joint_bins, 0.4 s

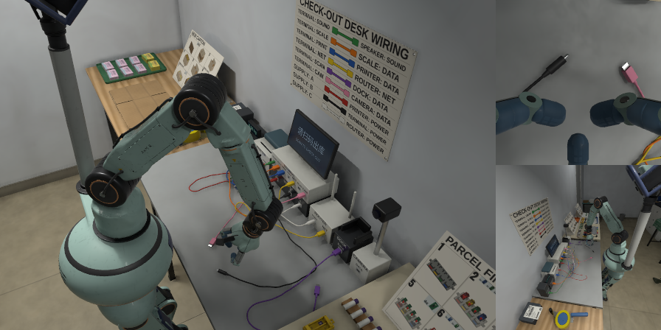R joints 40 36 120 15 46 -114, 263 -178 103, -21 38 -90, 52 82 22, 23, tips 0 -20 133, 17 10 132, -17 10 133. Torso joints 322. Base. Camera -78 -919 1112, 36 68 -63, 88 -47 0

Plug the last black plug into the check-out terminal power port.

137 161 101 113 139 107 42 128 128 128 128 128 128 128 128 128 128 128 128 128
